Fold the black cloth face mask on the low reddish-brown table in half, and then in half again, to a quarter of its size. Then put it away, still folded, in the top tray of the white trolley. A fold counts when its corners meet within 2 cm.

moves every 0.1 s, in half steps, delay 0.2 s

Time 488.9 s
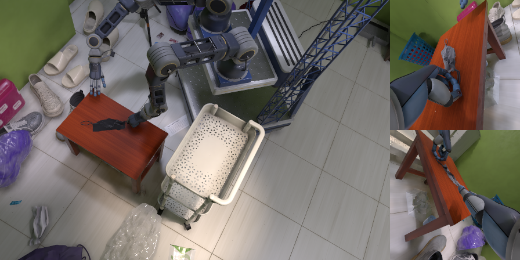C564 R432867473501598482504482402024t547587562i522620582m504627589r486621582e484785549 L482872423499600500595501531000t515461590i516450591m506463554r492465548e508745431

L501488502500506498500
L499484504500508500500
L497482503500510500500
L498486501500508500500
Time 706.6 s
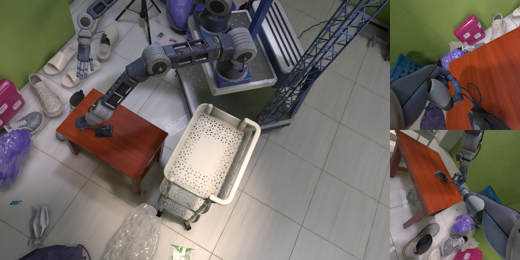C564 R421844482501599489492490401027t547587562i522622580m504631584r486618587e481768554 L425861410505600500600495506000t515468591i517459591m505463554r492465548e502762442

R502536500e500540500 Le501506506
R502536500e500540500 Le501508506
R500534500e500540500 Le501508506
R500530500e500536498 Le501510506
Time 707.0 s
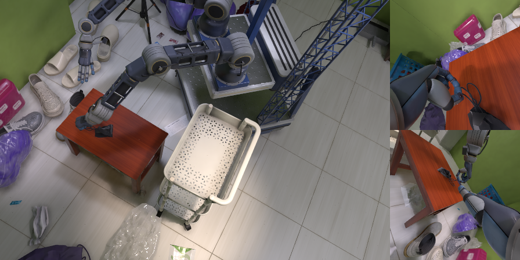C564 R421853482501599489492490401027t547587562i522622580m504631584r486619586e481777554 L425861410505600500600495506000t515468591i517459591m505463554r492465548e502763443

R500526500e500530498 L502498500e501510506
R502520500e500524498 Le501510506
R502514500e499516498
R500508500e500512498 L500500500
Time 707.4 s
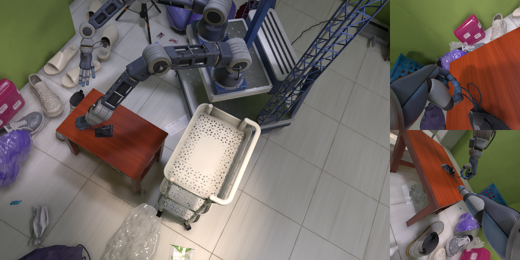C564 R421859482501599489492490401027t547587562i522622580m504631584r486619585e481783554 L425861410505600500600495506000t515468591i517459591m505463554r492465548e503764445

R500502500
hold
hold
hold
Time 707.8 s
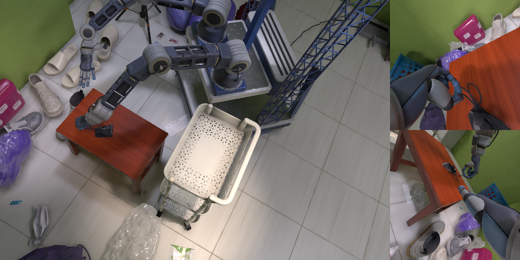C564 R421861482501599489492490401027t547587562i522622580m504631584r486619585e481785554 L425861410505600500600495506000t515468591i517459591m505463554r492465548e502765445

L500504502501504502500
L495508503501508504500
L493512502501514504500
L491516504501518506500
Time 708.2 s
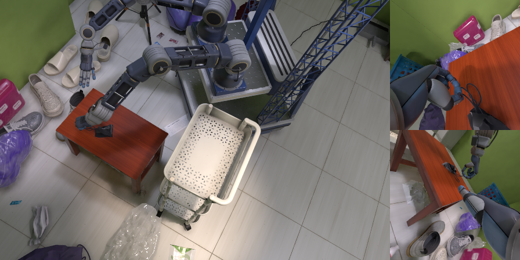C564 R421861482501599489492490401027t547587562i522622580m504631584r486619585e481785554 L424863411504600500600496503000t515468591i517459591m505463554r492465548e503766443

L491518502501520506500
L491516504501522504500
L491514502501524502500
Rr500499500 L491514502500526502500
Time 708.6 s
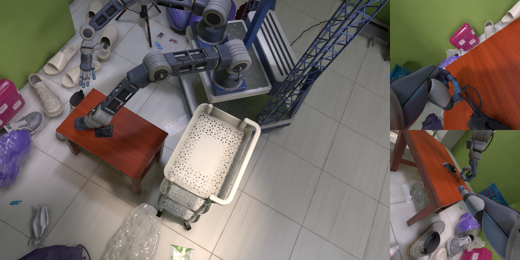C564 R421861482501599489492490401027t547587562i522622580m504631584r486619585e481785554 L422867411500600500599500488000t515468591i517459591m505463554r492465548e503772439

Rr499502497 L493512502500522502500
L495508503500516500500
L498502501500508500500
hold
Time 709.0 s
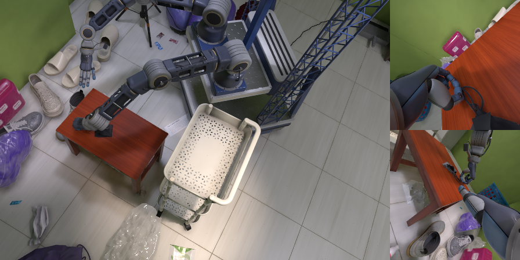C564 R421861482501599489492490401027t547587562i522622580m504631584r485618586e481785554 L420870412500600500596500472000t515468591i517459591m505463554r492465548e504781437

Rr500503496
L502498500
hold
L502500499500498500500
L503502497500494500500
L503504495500492500500
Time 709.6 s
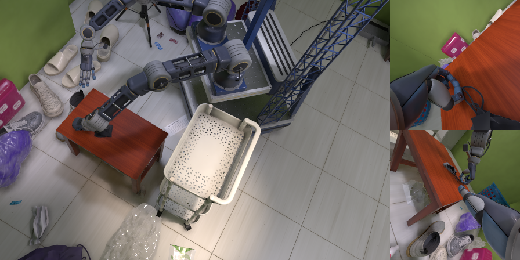C564 R421861482501599489492490401027t547587562i522622580m504631584r485619585e481785554 L420870412500600500596500471000t515468591i517459591m505463554r492465548e504781437

L503504495500492500500
L505504495500492500500
L503502497500494500500
hold
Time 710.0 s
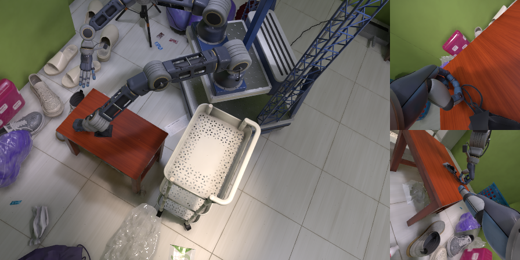C564 R421861482501599489492490401027t547587562i522622580m504631584r485619585e481785554 L421871411500600500597500476000t515468591i517459591m505463554r492465548e504781437

Rr500499500
Rr500502497
hold
hold
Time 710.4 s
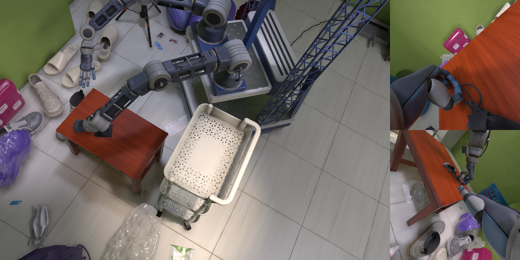C564 R421861482501599489492490401027t547587562i522622580m504631584r485618587e481785554 L421871410500600500598500478000t515468591i517459591m505463554r492465548e504781437

Lt500498499i499500499m500500502r500500501
Lt500503499i499493500m500500505r500501504
Lt500506500i498489500m500500505r500501505
Li498489501m500500503r500501505
Lm500500502r500501504
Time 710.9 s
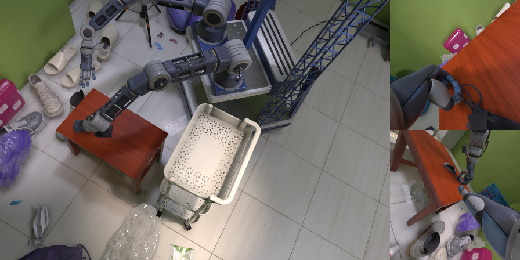C564 R421861482501599489492490401027t547587562i522622580m504631584r486619586e481785554 L421871410500600500598500478000t514469590i516455591m505463557r492465551e504781437

Lm500500502
Lt500501500
Lm500500502
hold
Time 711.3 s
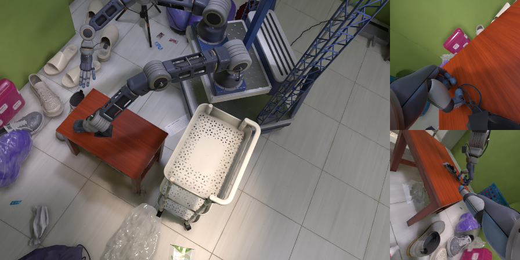C564 R421861482501599489492490401027t547587562i522622580m504631584r486619585e481785554 L421871410500600500598500478008t514475590i515446592m506463562r492466556e504781437

hold
Lm500501501
L502496500
L500490500
L500484500
L500480500
L500476498500498500500
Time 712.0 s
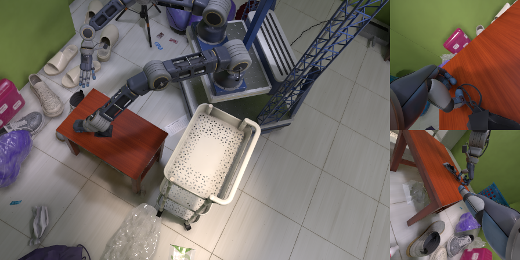C564 R421861482501599489492490401027t547587562i522622580m504631584r485619585e481785554 L421870410500600500598500478007t514475590i515446592m506464563r492466556e504779437

L505472495500490500500
L508470494500480502500
L514470491500472500500
L519470488500466500500
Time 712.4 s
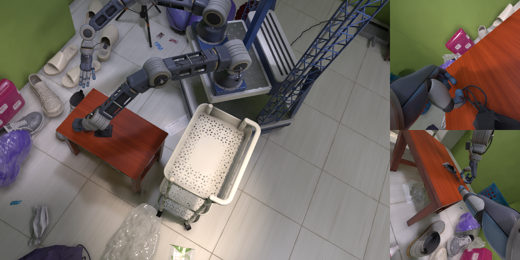C564 R421861482501599489492490401027t547587562i522622580m504631584r485619585e481785554 L421865410500600500599500483007t514475590i515446592m506464563r492466556e504772438

Rr500499500 L520470486498464500500
Rr500502497 L518472486498464500500e505456512
L515476487500470500500e504468509
L513484491500480500500
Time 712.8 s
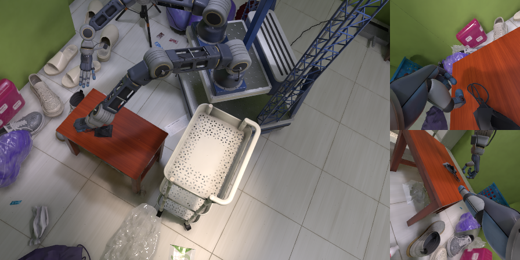C564 R421861482501599489492490401027t547587562i522622580m504631584r486618587e481785554 L425859407500600500600500509007t514475590i515446592m506464563r492466556e504761441

L507490498500490500500
hold
hold
hold
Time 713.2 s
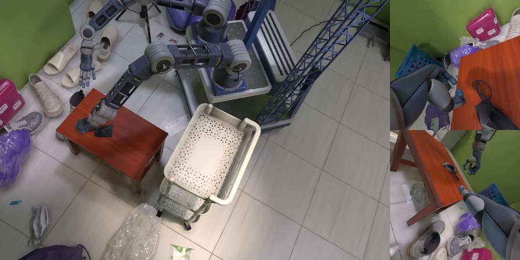C564 R421861482501599489492490401027t547587562i522622580m504631584r486619586e481785554 L426856405499600500597500522007t514475590i515446592m506464563r492466556e505758443

hold
L496508501500492500500i500501500
L491520504500482498500t501498499i501503499m500500499r500500499
L486530507500472498500t500501500i500501500m500499500r500499500
L482536506500466498500t500498499i500503499m500500499r500500499
